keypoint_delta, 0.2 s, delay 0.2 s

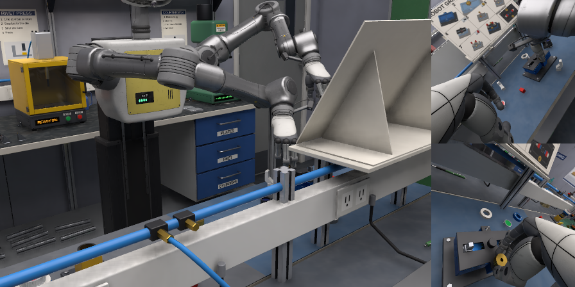R 206 416 1204, 0 100 0, -10 0 -100, 17, tips 16 33 134, 26 66 135, 6 65 135, -11 46 60. L 340 288 1477, 0 100 0, -31 0 95, 12, tips 16 -31 122, 18 -71 123, 7 -47 80, -11 -43 71. Camera 501, 0 27 96, 100 2 0

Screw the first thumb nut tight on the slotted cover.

R501499500498500495499500504t500499500i500501500m500501500r500499501 L500500500501500496499500504t500500500i500500500m500499500r500500500
